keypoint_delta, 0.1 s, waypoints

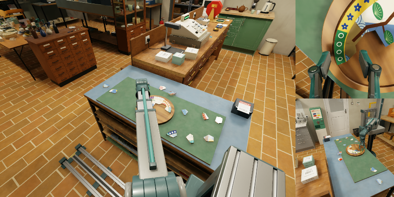R -38 736 685, 0 100 0, 90 0 43, 54. Base. Camera 1601, 0 68 74, 100 0 0

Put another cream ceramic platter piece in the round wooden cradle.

R445490554480500508522500493 B500500500
